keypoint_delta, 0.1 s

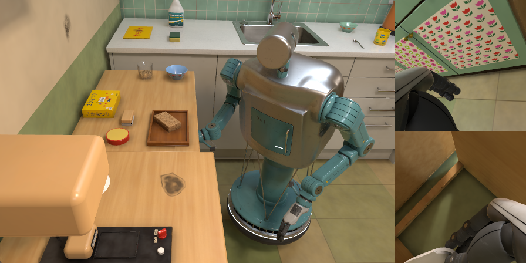R -81 931 1123, -56 81 -16, -78 -58 -23, 3, tips 14 34 125, 25 51 126, 6 52 125. L 417 1071 813, 0 100 0, 68 0 73, 96, tips 15 12 123, 21 -106 124, 4 -106 125. Camera 1519, 2 58 82, 100 -3 0

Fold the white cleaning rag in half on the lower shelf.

R492501516501496479510501477t502516495i498492497m499494497
